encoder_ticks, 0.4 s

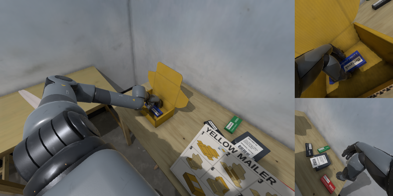R joints 29 25 20 115 -144 107 173, 545 -244 352, 8 2 -100, 97 25 9, 57, tips 17 10 123, 27 83 124, 6 84 125, -16 83 121. L joints 15 78 -52 102 39 -25 43, 534 387 22, 0 0 -100, -99 17 0, 43, tips 17 -15 124, 26 -74 125, 6 -75 124, -15 -75 121. Torso joints 697. Base. Head 43 46. Camera 110 55 673, 51 48 -72, 68 -73 0
2378,2338,2276,3359,407,3271,4016,57,17,10,123,27,83,124,6,84,125,-16,83,121,2216,2930,1460,3205,2489,1767,2537,43,17,-15,124,26,-74,125,6,-75,124,-15,-75,121,697,0,0,2048,2537,2568

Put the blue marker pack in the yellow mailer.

2378,2338,2276,3360,408,3271,4016,57,17,11,123,27,83,124,6,84,125,-16,84,121,2214,2930,1462,3206,2485,1767,2540,44,17,-14,124,26,-75,125,6,-76,124,-15,-76,121,697,0,0,2048,2536,2568
